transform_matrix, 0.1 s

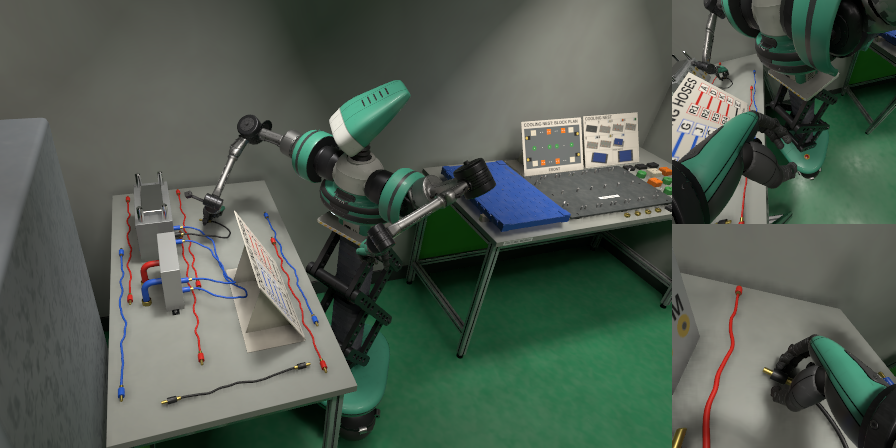R 258 -595 867, 12 -30 -95, -82 -57 8, 25, tips 15 25 124, 23 65 126, 6 66 126, -10 40 66, -22 39 60. L 254 291 1143, -35 20 -92, 32 94 9, 29, tips 15 -25 124, 24 -69 125, 7 -68 125, -10 -40 66, -21 -39 60. Base. Camera 1307 917 2093, -65 -51 -56, -65 76 8
right matrix: 0.561 -0.819 0.122 0.258 -0.765 -0.569 -0.303 -0.595 0.318 0.077 -0.945 0.867; gripper: 0.025; thumb: 0.015 0.025 0.124; index: 0.023 0.065 0.126; middle: 0.006 0.066 0.126; ring: -0.010 0.040 0.066; little: -0.022 0.039 0.060
left matrix: -0.880 0.324 -0.348 0.254 0.267 0.942 0.202 0.291 0.393 0.085 -0.915 1.143; gripper: 0.029; thumb: 0.015 -0.025 0.124; index: 0.024 -0.069 0.125; middle: 0.007 -0.068 0.125; ring: -0.010 -0.040 0.066; little: -0.021 -0.039 0.060
base: 0.000 0.000 0.000

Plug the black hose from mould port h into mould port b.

right matrix: 0.561 -0.819 0.119 0.257 -0.765 -0.568 -0.305 -0.596 0.317 0.080 -0.945 0.865; gripper: 0.016; thumb: 0.015 0.030 0.124; index: 0.023 0.059 0.126; middle: 0.006 0.060 0.126; little: -0.021 0.039 0.060
left matrix: -0.880 0.324 -0.348 0.254 0.266 0.942 0.203 0.291 0.394 0.086 -0.915 1.143; middle: 0.007 -0.069 0.125; little: -0.021 -0.040 0.059
